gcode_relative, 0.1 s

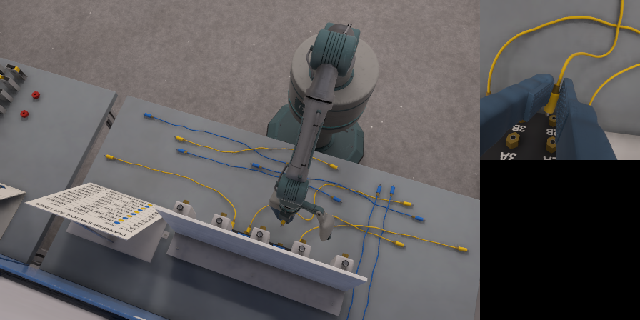R 623 198 86, 6 4 -100, -19 98 3, 10. Base. Camera 946 328 1437, -27 -26 -93, -60 80 -5

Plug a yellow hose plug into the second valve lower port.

G91 G1 X7.9 Y5.0 Z-10.5 A-0.2 B-0.2 C1.4 S5.0
